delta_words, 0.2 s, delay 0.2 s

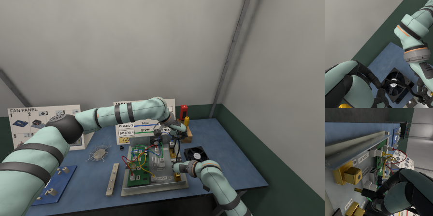R 71 557 304, -8 67 74, -99 0 -10, 0, tips 9 36 103, 15 42 104, 6 37 56. L 72 403 330, 0 100 0, -99 0 -10, 0, tips 15 -32 91, 16 -46 92, 5 -37 53. Base. Camera 643, 0 57 82, 100 0 0

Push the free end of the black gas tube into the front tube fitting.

R right 0 open 12t504486502i498515501m500500506 L left 1 up 1t501493496i501506496m500500500 B500500500
